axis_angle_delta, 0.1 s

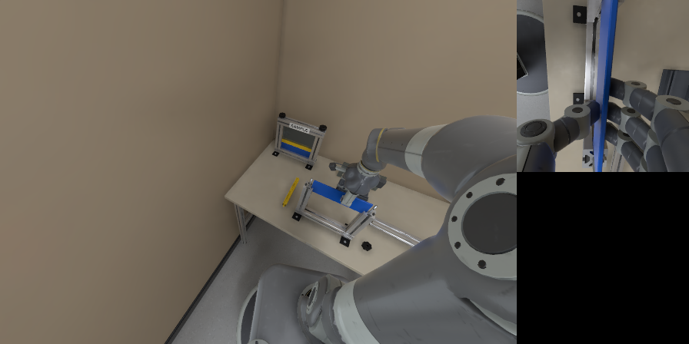R 438 -89 262, 12 -2 -99, 94 -32 12, 0, tips 0 -13 175, 30 10 178, 0 9 178, -30 8 178. Base. Camera 16 171 821, 64 12 -76, 19 -98 0

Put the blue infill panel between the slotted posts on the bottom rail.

position: 0.0 0.0 -3.6; rotation: 0.35 -0.92 0.16 0.1; gripper: 0.0; thumb: 0.0 2.6 -1.4; index: 0.0 -1.7 -0.8; middle: 0.0 -1.6 -0.7; ring: 0.0 -1.8 -0.9
base: 0.0 0.0 0.0
